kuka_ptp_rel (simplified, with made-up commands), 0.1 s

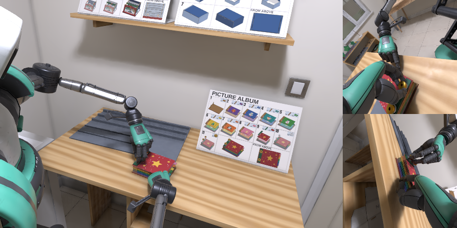R joints 43 18 -67 84 56 -35 -46, 477 123 0, 40 20 -90, 0 98 22, 0, tips 33 78 94, 28 110 122, 6 40 64, -10 37 59, -22 37 54. L joints 70 70 -85 93 120 -58 -78, 442 276 65, 1 -2 -100, -10 100 -2, 13, tips 17 -33 124, 25 -62 125, 6 -60 125, -10 -43 56, -22 -42 51. Torso joints 297. Base. Camera 171 -475 679, 42 78 -45, 89 -44 8

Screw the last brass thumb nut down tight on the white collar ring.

R: PTP_REL {A1 -0.02, A2 0.02, A3 0.00, A4 0.05, A5 -0.05, A6 -0.01, A7 0.04}
R: SET_index({index_x 1.2, index_y 0.9, index_z -1.4})
L: PTP_REL {A1 0.74, A2 -4.03, A3 0.50, A4 -4.56, A5 -0.87, A6 -7.90, A7 -7.98}
L: GRIP(0.0)
